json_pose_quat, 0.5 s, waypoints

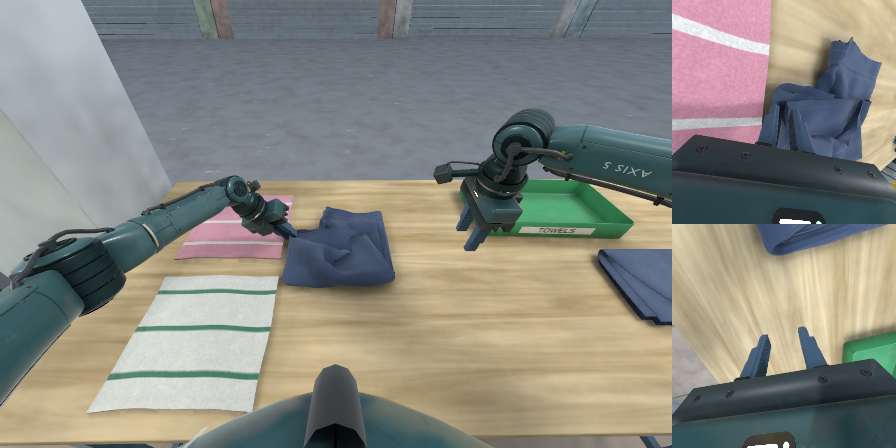R 484 -256 982, 10 0 -100, 100 -1 10, 40. L 644 129 833, 23 -50 -84, -13 -87 48, 16. Base. Head 0 42. Camera 113 0 1347, 74 0 -67, 0 -100 0
{"right": {"position": [0.484, -0.256, 0.982], "rotation": [0.033, 0.708, 0.704, 0.036], "gripper": 0.040}, "left": {"position": [0.644, 0.129, 0.833], "rotation": [0.254, 0.958, -0.032, 0.129], "gripper": 0.016}, "base": [0.000, 0.000, 0.000], "head": [-0.001, 0.734]}

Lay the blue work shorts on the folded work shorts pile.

{"right": {"rotation": [0.034, 0.708, 0.704, 0.037]}, "left": {"position": [0.650, 0.153, 0.839], "rotation": [0.238, 0.961, -0.032, 0.138]}}
